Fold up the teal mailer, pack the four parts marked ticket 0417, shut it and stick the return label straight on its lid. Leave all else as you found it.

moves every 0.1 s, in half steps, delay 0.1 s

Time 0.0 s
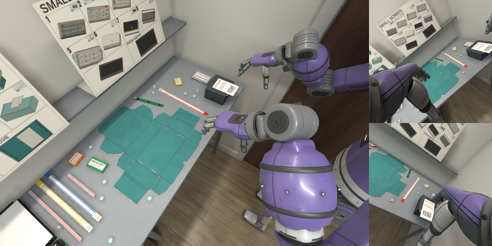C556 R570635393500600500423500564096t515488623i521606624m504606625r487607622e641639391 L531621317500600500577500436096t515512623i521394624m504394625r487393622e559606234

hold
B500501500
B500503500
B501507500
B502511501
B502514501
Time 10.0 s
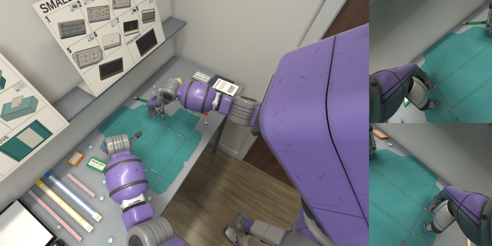C556 R468689384511599494413513547029t515525625i520567625m504570625r488570622e554634351 L435689333511599492580487441029t515476625i521433625m504431625r488430622e481641254

R518508482i501504501 L525506493e497512482
R524508483 L527506484
R529510484 L528508482
R529510484 L528508482
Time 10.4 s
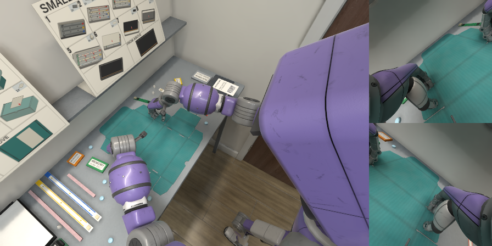C556 R471689381510599495413512547031t515525625i521572626m504570625r488570622e560638354 L440688331510599493580488441031t515476625i521429626m504430625r488430622e480644249

R529510484i500499500 L526508482i500501500
R530510483i500498500 L526508482
R529510484 L526508482i500502500m500501500
R520510490i500497499 L518508489
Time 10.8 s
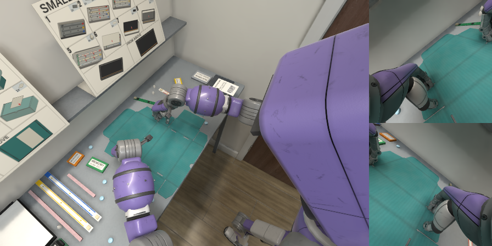C556 R476689378510599495413511547031t515525625i521572626m504570625r488570622e566641356 L445688328510599493580488441031t515476625i521429626m504430625r488430622e480647244

Ri500497499 Li500503500
Ri500497499
Ri500497500
R506508498499500496500 L503508497i499502499
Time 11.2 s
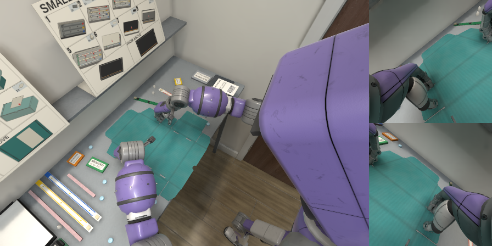C556 R477689377511599494413512547030t515525625i521570625m504570625r488570622e567641356 L446688327510599493580487441030t515476625i521430626m504431625r488430622e480648244

R511508495i499498500 L510508493
R516508491 L514508490
R514508492 L510508491i500501500
R508504498 L505502495
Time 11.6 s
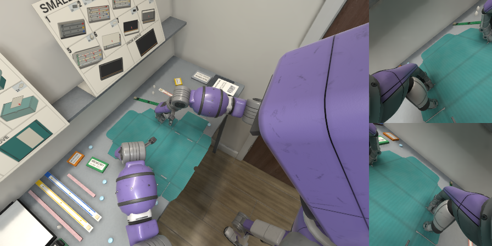C556 R479689376511599494413512547029t515525625i521568625m504570625r488570622e569642356 L448689326510599493580487441029t515476625i520432625m504431625r488430622e481649242

R501478502e496484509 L499478498
R499452498500500500500t500502500i500498500m500498500r500497500 L499454502498502499500t500503500i500497501m500497500r500497500
R516442470508500512500t501505499i500499500m500499500 L512456507500516500500t500508500i500490501m500491500r500491500
R540454437515502525500t501513497i500495499m500497499 L530482510502532501500t500513500i500485500m500486500r500488500
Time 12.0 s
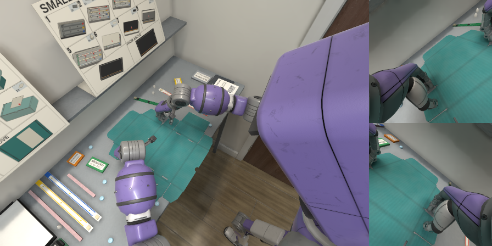C556 R479682375510599495413511547028t515526625i520567625m504569625r488569622e572640359 L448683326511599492579486440032t515477625i521430625m504430625r488429622e479646243

R556464413520502534500t500502499i501500500m500500501 L540498509504540501500t500517500i500483500m500483500r500483500
R565468400521502538500t501508498i500496499m500498499 L546498510506546500500t500518500i500482500m500482500r500484500
R575478393522502541500t500494502i500502501m500500501 L549500511506550500500i500488500m500488500r500487500e494502481
R588492392525502543500t500500501i500500501m500499499 L551500512504550501500
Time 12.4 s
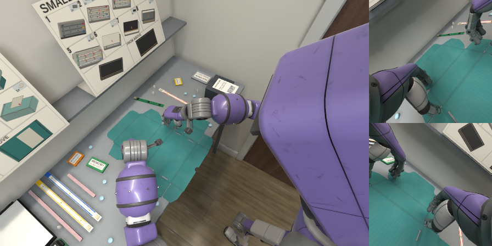C556 R490675357485598511414482548018t515534623i521564624m504568625r488567622e593648358 L457682328507599492556489418072t515496625i521409626m504409625r487410622e479648239

R593504396525502543500t499493502i500502501m500499501e608542463 L549498513504550501500
R591514405522502541500m500499500e607538451 L549498513506550500500
R590522408522502541500e607538438 L546500514506548500500
R587530413522504540500t500499500e601534430 L544504515504546501500
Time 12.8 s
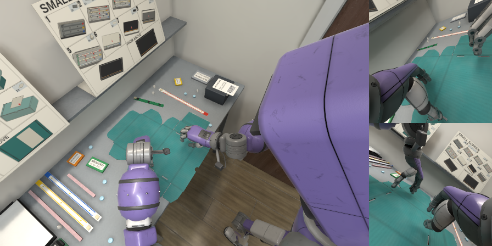C556 R508675337456585528426448543024t515528625i521566625m504567625r488567622e616657348 L467681331503600494522493403080t515501625i521406626m504406625r487405622e478648238

R578542424522504540500e585526428 L542506517504546501500
R550574448524504541500e558526433 L541508521506548500500
R521594471523500537500e519530444 L538512524506550500500
R506566484513498523500 L535516529504550501500
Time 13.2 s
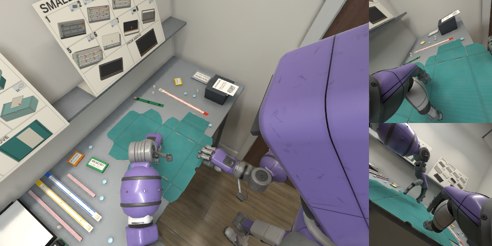C556 R520686324436563543447423534024t515528625i521566625m504566625r488567622e628663334 L476683335501600497488497401080t515501625i521406626m504406625r487405622e479647242

R502526493505498509500 L532516530504546501500
L520508517504528501500
L507504504
hold
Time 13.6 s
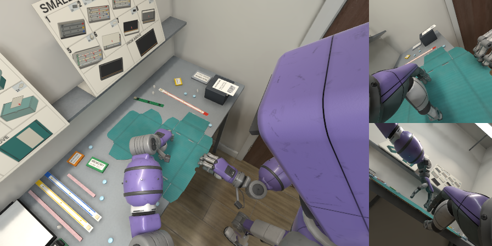C556 R521691323431557544452418530024t515528624i521566625m504566625r488567622e628664333 L481685340500600500462500408080t515501625i521406626m504406625r487405622e481646247

hold
R486502508 L501518498
R473504514 L503534495
R466504518 L503542495
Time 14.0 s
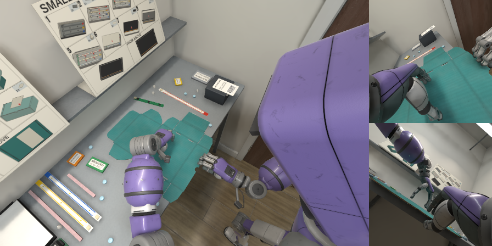C556 R519692324431557544452418530024t515528624i521566625m504566625r488567622e626665333 L482688340500600500462500408080t515501625i521406626m504406625r487405622e481648246

R468500518 L503538495
R479486512 L502540493
R491472507 Lt501498500m500497501
R493470506 Lt502497500
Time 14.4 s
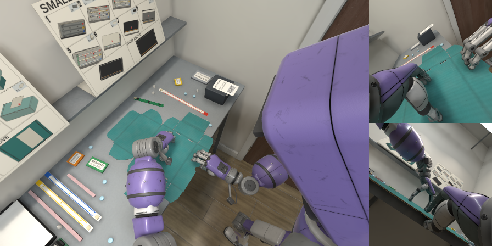C556 R514690326431557544452418530024t515527625i521566625m504566625r488567622e623665334 L482689340499600501462501407080t514503624i521406626m504408624r487405622e482648246

R491476505 Lm500496501
R496482501 Lt502496501
R501480502498500499500t500505499 Li501500500m501495502
R494468514493500490500e498488521 Lt503496501
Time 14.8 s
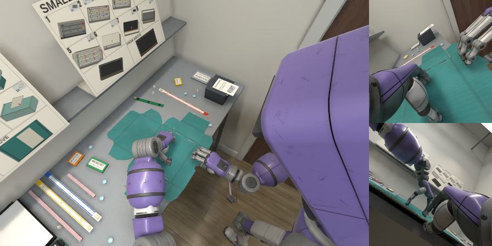C556 R513685327431557544452418530029t515522625i521566625m504566625r488567622e624665335 L482689340499600502462501407081t514503624i521406625m504408624r487405622e482648246

R482454530489500482500t500508498e485482534 Lt503495501
R468454542488500481500t500510498e474482539 Lm500494502
R460462549491500482500t498513498e467484537
R458480549495500489500t498514498e466488528 Lt503495501
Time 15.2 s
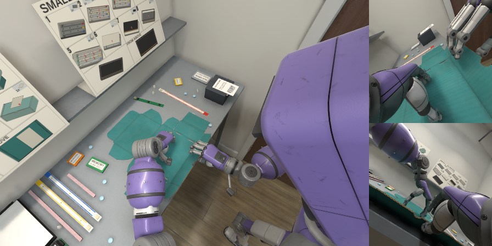C556 R509678332438568539443427536031t517520625i521566625m504566625r488567622e619662342 L482689340499600502462501407080t514502624i521406625m504407625r487405622e482648246

R457494548t497515497e471492521 Lm501494502
R459508539e474500510 Lt503495501
R463516531t497512497e476504503 Lm501493502
R469522523t498509498e481506499 Lt504494502
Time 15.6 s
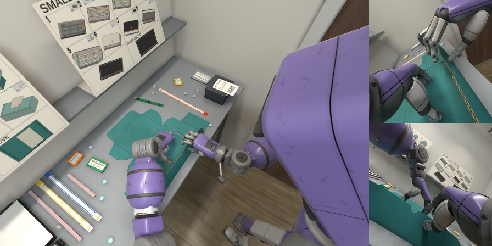C556 R502677340440571538440429537022t515529624i521566625m504566625r488567622e614661344 L482689340499600502462501407080t514502624i522406625m504407625r487405622e482648246

R476524519t499506499e485506498
R485518513t500502500 Lm500492501
R493510506499502498500t500500501 Lt504494501m500492501
R506496486492502488500t501498501 Lt502497500i499502500m500498500
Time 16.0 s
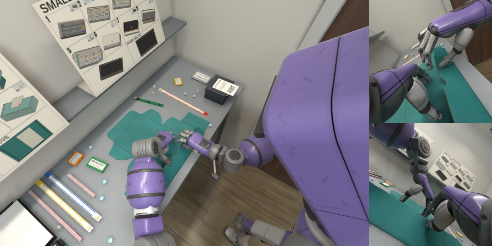C556 R499679342440570538440429537017t513535623i521566625m504566625r488567622e612662344 L482689340499600502462501407080t514501625i522406625m504407625r487405622e482648246

R519486463486500479500t501496501 Lt501493500i499505500m500501500
R519492459485500475500t502494501 Lt501487501i499508501m500503500
R514504463485500475500t502494501 Lt501487501i500506501m500502501
R510512468485500475500t502495501 Lt501490501i500504501m500501501
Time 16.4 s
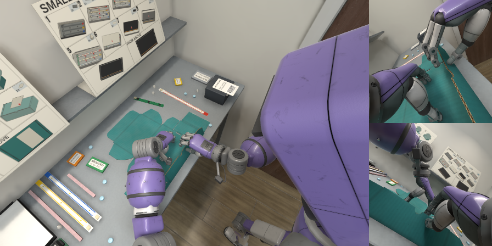C556 R503677334451581532432441544021t514531624i521566625m504566625r488567622e609662344 L482689340499600501462501407080t514502624i520407625m503408624r487405622e482648246

R508514471487498477500t501496501e473502501 Lt501492501i500502500m501500501
R504512476491490477500t501497501 Lt501494501i500501500
R499512482495482476500t500499500 Lt501495501m501499501
R496512487498478478500t500501500 Lt501496501
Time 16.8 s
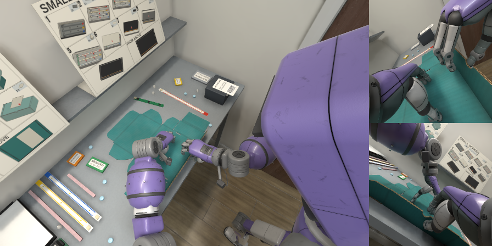C556 R505680328464590523421457544025t516526625i521566625m504566625r488567622e605662346 L482689340499600501462501407080t514502624i521407625m504408625r487405622e482648246

R496512487498478480500 Li501500500
R498508492498486486500 Lt501497501
R498502499 Li500499500
Lt501497500m500498501
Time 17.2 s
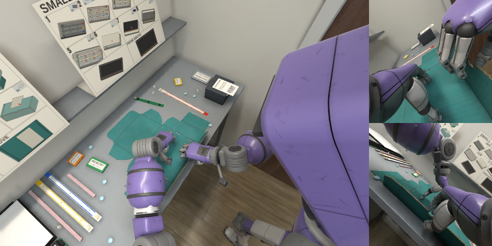C556 R505681325472594518412468534024t516527625i521566625m504566625r488567622e602659348 L482689340499600501462501407080t514503624i521407625m504408625r487405622e482648246

hold
Lt501498500
hold
R495504504 Lt501497501
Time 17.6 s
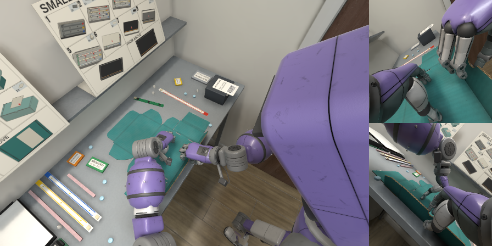C556 R505681325472594518412468534024t516528625i521566625m504566625r488567622e602659348 L482689340499600502462501407080t514503624i521407625m504408625r487405622e482648246

hold
hold
R497502503
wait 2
Rt499505500i500495500m500495500r500495500
hold
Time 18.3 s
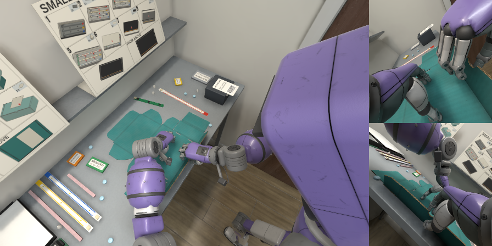C556 R504682325472594518412468534024t516528625i521566625m504566625r488567622e602659348 L482689340499600501462501407080t514503624i521407625m504408625r487405622e482648246

Rt500505500i500495500m500495500r500495500
Rt500505500i500494500m500495500r500495500
Rt500505500i500495500m500495500r500495500
Rt500505500i500494500m500495500r500495500
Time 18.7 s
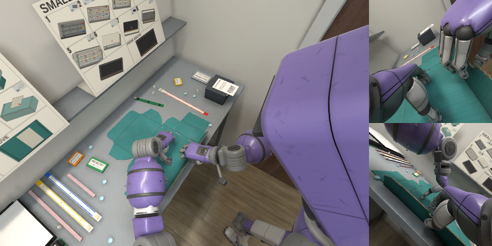C556 R504682325472594518412468534011t515534625i521559626m504560625r488560622e602659348 L482689340499600501462501407080t514503624i521407625m504408625r487405622e482648246

Rt500505500i500494500m500495500r500494500
Rt500501500i500494500m500495500r500495500
Rm500495500r500494500
Rt500507498i500496498m500499499r500494500
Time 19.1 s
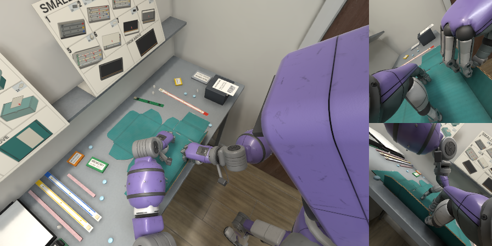C556 R505682325472594518412468534002t515537625i521554626m504554625r488554622e602659348 L482689340499600501462501407080t514503624i521407625m504408625r487405622e482648246

Rt502520493i499490496m500498498
Rt503530486i499485492m500495496
Rt504531484i499482491m500494496
Rt503530486i499480491m501494497r501495497
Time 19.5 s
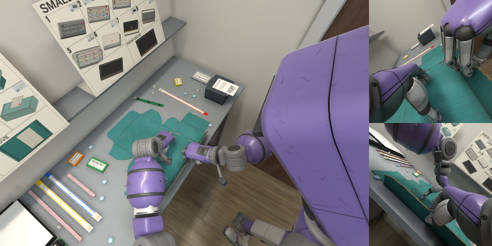C556 R505682325472594518412468534000t515540624i521554626m504552624r487549622e602660348 L482689340499600501462501407080t514503624i521407625m504408625r487405622e482648246

Rt503528486i498479490r501494497
Rm501493497
Rr501495498
L497520488
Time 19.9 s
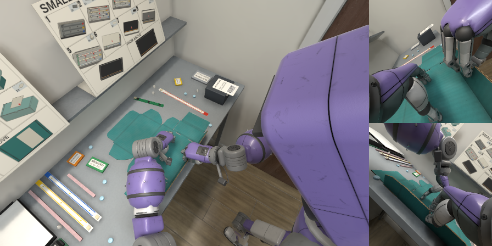C556 R504682325472594518412468534000t516540624i522553626m505551624r487548622e602659348 L482689340499600501462501407080t514503624i521407625m504408625r487405622e482648246

L493478481
R494502502 L488452474497492490500t502493501i500505501m501505501r500509500
R491502505 L482450472497478476500t501483501i500511501m500509500
R490502507 L480474468494466464500t502472498i500517500m500511499
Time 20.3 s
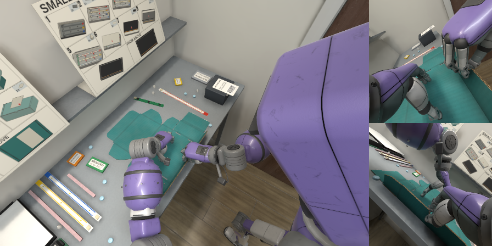C556 R504682326472594518412468534000t516540624i522553626m504551624r488548622e602660349 L481682336504600500466501406074t515497625i521409626m504408626r488409622e479647242

R488502510 L478486467492460459500t500502499i500500499m500502500r500501500
R490502507 L478488467492460459500t500506499i500500499m500504500r500504500
L478488467493460460500t499506500i500501500m500505501r500505500
R498502501 L480488466493460460500i500505500m500505500
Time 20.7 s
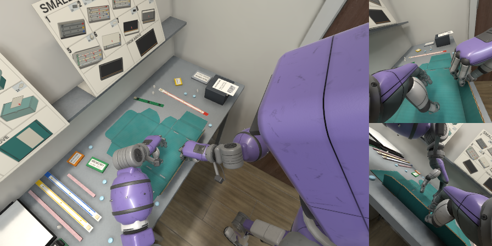C556 R501682327472594518412468534000t516540624i523553626m504551624r488548622e600659349 L477678329533594500495502400060t515490625i521415625m504415625r488415622e478649235

L478488467493460460500i500504500m500504500r500504500
L476488467495460460500t500490499i500506499m500504499
L477488469495460460500t500499500i500501500m500501500
L474490468493462460500t500501500
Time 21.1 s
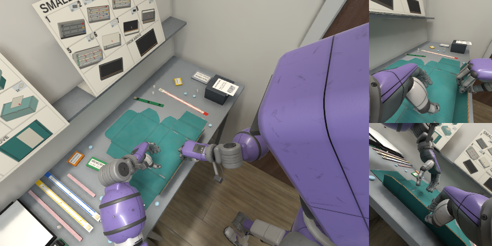C556 R501682327472594518412468534000t516540624i523553626m504551624r488548622e600659349 L473675322558581510524494403045t515482624i521422625m504421625r488420622e479652226

L474494468492460459500e501506460
Rt501529486 L472496468492460459500
L470498469493460460500
L468500470495460460500
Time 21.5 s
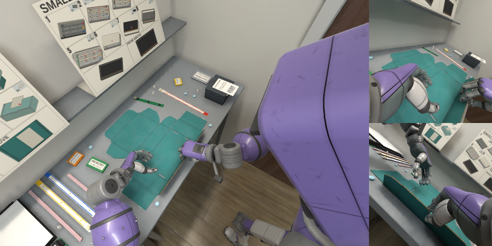C556 R501682327472594518412468534000t516540624i523553626m504551624r488548622e600659349 L468673316574562525547478415049t515485624i521421626m504421625r488420622e479653218

L469504471495460460500
L469506473493460460500
L469508473493460460500
L468510474493460460500
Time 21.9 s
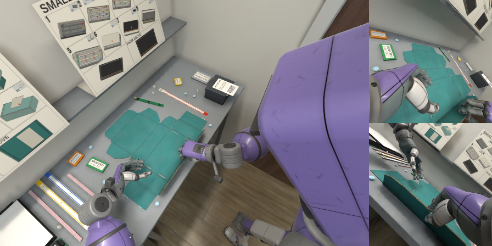C556 R501682327472594518412468534000t516540624i523553626m504551624r488548622e600659349 L462672311579541546561458433049t515485624i521421626m504421625r488420622e482655211

L465510473495460460500
L465510473495462460500
L465512473493460460500
L460514482490468463500
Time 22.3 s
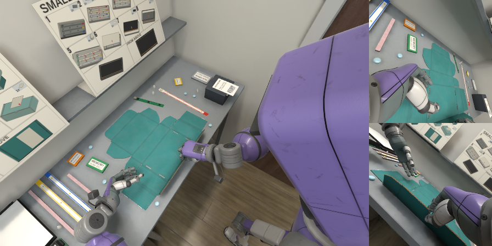C556 R501682327472594518412468534000t516540624i523553626m504551624r488548622e600659349 L454673306571521567562437453049t515485624i521421626m504421625r488420622e485657205

L449516504487488470500
L438516524487504475500
Rt500528487i497479490r501495497 L438518530485510477500
L453514524489508482500
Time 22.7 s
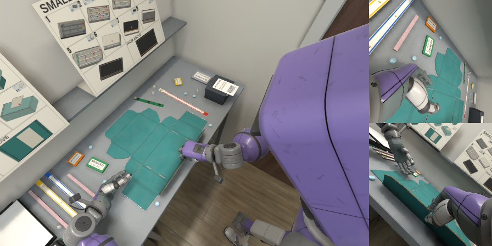C556 R501682327472594518412468534000t516540624i522553626m504551624r488548622e600659349 L442676308570512570549420464049t515485624i521421626m504421625r488420622e477651219

L478508510493504491500
L494504502
hold
hold
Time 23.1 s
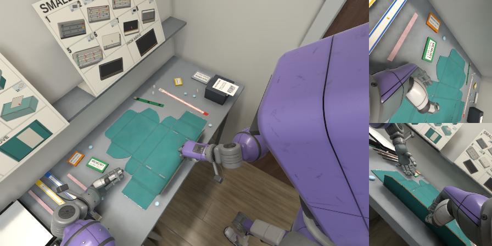C556 R501682327472594518412468534000t515540624i520553626m504551624r488548621e600659349 L438678310573510568543416466049t515485624i521421626m504421625r488420622e475647225

hold
R499474502497500497500 L498500501
R495448505496500493500
R491434505495500491500 L498500501
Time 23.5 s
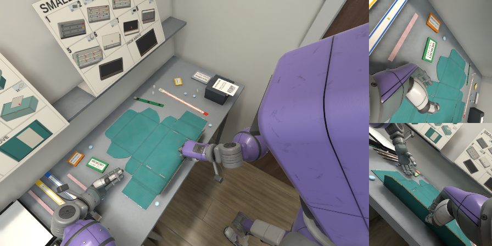C556 R501678328474595517411470534000t515540624i520553626m504551624r488547621e597658350 L438678310573510568543416467049t515485624i521421626m504421625r488420622e475647225

R492438502495500491500e454476520
R493436504495500491500
R493438504493500491500
R493436504493502490500
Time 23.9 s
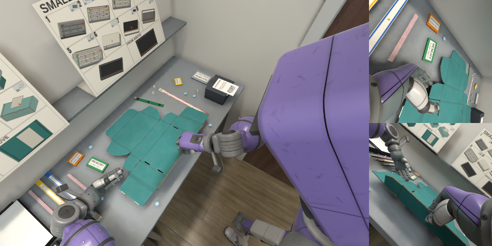C556 R500665328480597513409477535000t515540624i520553626m504551624r488547621e588653354 L438678310573510568543416467049t515485624i521421626m504421625r488420622e475647225

R493442504495500491500
R497464503498500494500
hold
hold
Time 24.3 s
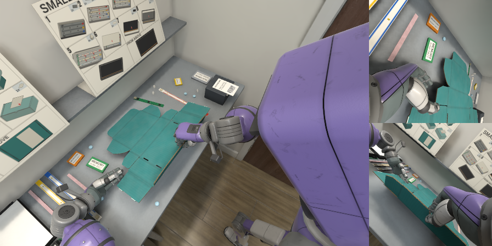C556 R499655329485598510408483536000t515540624i520553626m504551624r488547621e581650355 L437678310573510568543416467049t515485624i521421626m504421625r488420622e475647225

Rr501497498
hold
hold
hold
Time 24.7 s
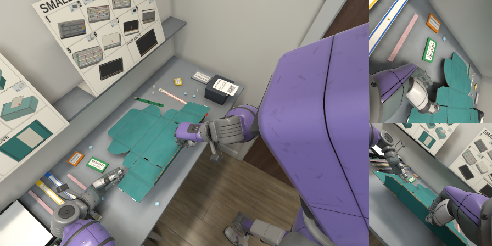C556 R499655329485598510408482536000t515540624i520553626m504551624r488548621e581650355 L438678310573510568543416467049t515485624i521421626m504421625r488420622e475647225

R501500498
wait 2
Rt500528486r500498499
hold
L508500514
L523500537498504501500
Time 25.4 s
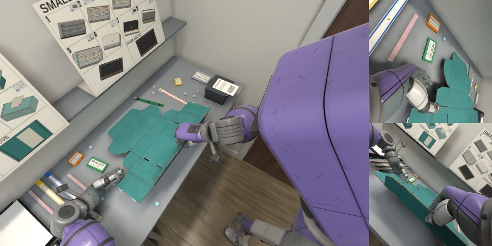C556 R499655329485598510408482536000t515540624i520553626m504551624r487548621e581650355 L438678310573510568543416467049t515485624i521421626m504421625r488420622e475647226

L535500557498508501500
L537500562500510500500
L536502560500510500500
L536502560500508500500
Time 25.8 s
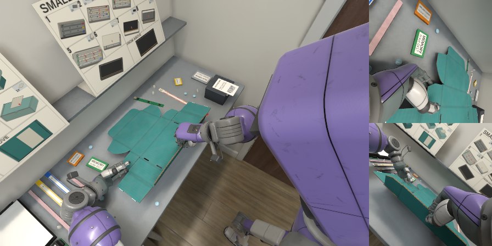C556 R499655329485598510408482536000t515540624i520553626m504551624r487548621e581650355 L445678321576511564541416465049t515485624i521421626m504421625r488420622e476647234

R502512499501500502500 L531502549498506501500
R506536498502500506500 L515502525
R507556496504500507500
R509562493506500507500
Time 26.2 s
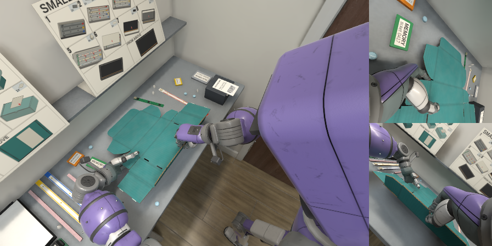C556 R500660328483598511409480536000t515540624i520553626m504551624r487548621e586653354 L450678329579511561540416464049t515485624i521421626m504421625r488421622e477646240

R507562494504500507500e547520489
R507560496505500509500e545516489 Li501501500
R503560497505500509500 Lr500499499
R502562499506500507500
